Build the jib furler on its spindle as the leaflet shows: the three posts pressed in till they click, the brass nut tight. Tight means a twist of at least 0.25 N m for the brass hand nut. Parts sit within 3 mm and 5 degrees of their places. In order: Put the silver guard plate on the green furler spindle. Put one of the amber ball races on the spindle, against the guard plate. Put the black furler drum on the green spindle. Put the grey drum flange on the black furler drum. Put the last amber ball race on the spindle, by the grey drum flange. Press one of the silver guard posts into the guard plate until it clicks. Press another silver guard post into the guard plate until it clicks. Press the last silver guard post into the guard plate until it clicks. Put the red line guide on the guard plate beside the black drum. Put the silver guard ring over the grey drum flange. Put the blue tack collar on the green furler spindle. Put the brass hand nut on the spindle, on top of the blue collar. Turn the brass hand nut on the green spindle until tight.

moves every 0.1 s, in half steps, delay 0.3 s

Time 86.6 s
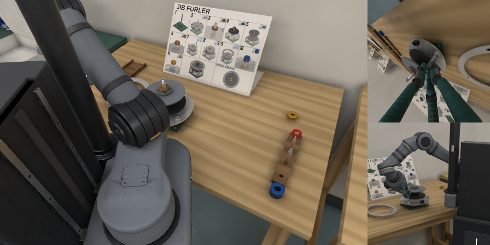C544 R444628420574567498433574499013e424545387

R506506500
R506500500
R506496500
R503496500
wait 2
R500506500
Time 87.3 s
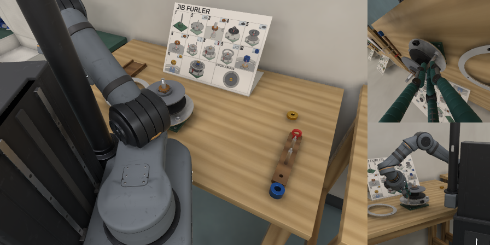C544 R444628420574567498433574499013e424544387

R500512500
R500516500
R503518500
R504514501
R504510501
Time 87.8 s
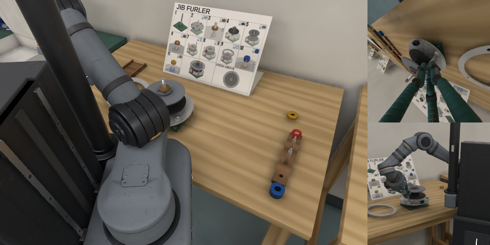C544 R444628420574567498433574499013e424545387

hold
hold
R504502501
R504496501
R503496500
hold
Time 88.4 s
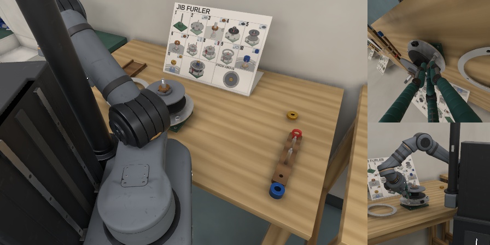C544 R444629420574567498433574499013e423546388

hold
R499506501
R499514501
R500518500
R503520500
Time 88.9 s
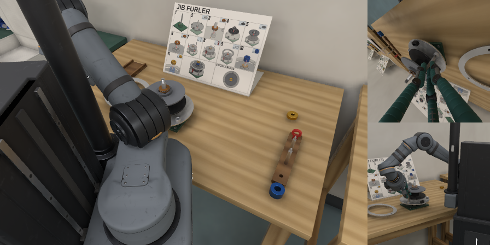C544 R445629420574567498433574499013e424545388

hold
hold
R503508500
R503508500
hold
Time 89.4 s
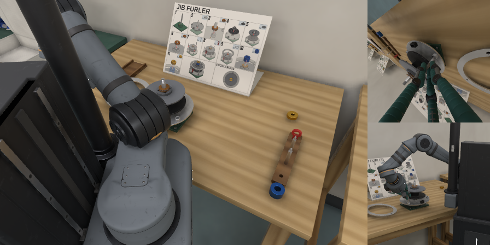C544 R444631420575567498433575500013e423547388

R503502500
R503498500
R503492500
R500490500
hold
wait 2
